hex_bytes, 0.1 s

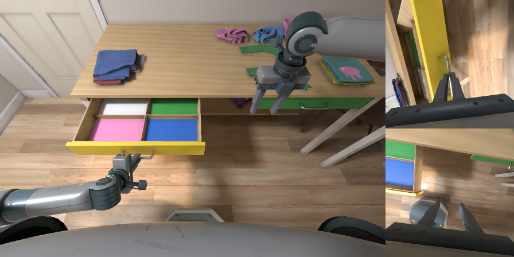R 243 458 371, 0 100 0, 100 0 0, 60. L -240 682 289, 2 70 71, 0 71 -71, 12. Base. Head 0 57. Camera 1366, 0 84 54, 100 0 0

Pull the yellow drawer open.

8008008008008008008838008187E9800800800FFE800800800800800
